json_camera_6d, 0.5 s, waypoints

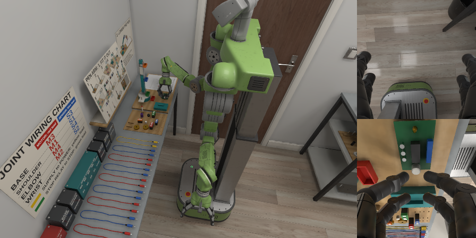R -108 -177 1631, -9 91 40, 99 14 -9, 20, tips 19 -18 146, 18 18 147, -18 18 146, -18 -17 146. L 92 471 1033, -12 90 42, -97 -20 15, 126, tips 18 74 147, 18 -74 147, -18 -74 147, -18 74 147. Base. Camera 1082, 4 -71 -71
{"right": {"position": [-0.108, -0.177, 1.631], "rotation": [0.138, -0.385, 0.912, 0.986, 0.142, -0.090], "gripper": 0.020, "thumb": [0.019, -0.018, 0.146], "index": [0.018, 0.018, 0.147], "middle": [-0.018, 0.018, 0.146], "ring": [-0.018, -0.017, 0.146]}, "left": {"position": [0.092, 0.471, 1.033], "rotation": [-0.218, 0.394, -0.893, -0.969, -0.196, 0.150], "gripper": 0.126, "thumb": [0.018, 0.074, 0.147], "index": [0.018, -0.074, 0.147], "middle": [-0.018, -0.074, 0.147], "ring": [-0.018, 0.074, 0.147]}, "base": [0.000, 0.000, 0.000]}

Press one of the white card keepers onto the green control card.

{"right": {"position": [-0.108, -0.177, 1.631], "rotation": [0.138, -0.384, 0.913, 0.986, 0.141, -0.090], "gripper": 0.005, "thumb": [0.019, -0.009, 0.147], "index": [0.018, 0.010, 0.147], "middle": [-0.018, 0.011, 0.146], "ring": [-0.018, -0.010, 0.146]}, "left": {"position": [0.092, 0.471, 1.033], "rotation": [-0.218, 0.395, -0.893, -0.969, -0.196, 0.150], "gripper": 0.126, "thumb": [0.018, 0.074, 0.147], "index": [0.018, -0.074, 0.147], "middle": [-0.018, -0.074, 0.147], "ring": [-0.018, 0.074, 0.147]}, "base": [0.000, 0.000, 0.000]}
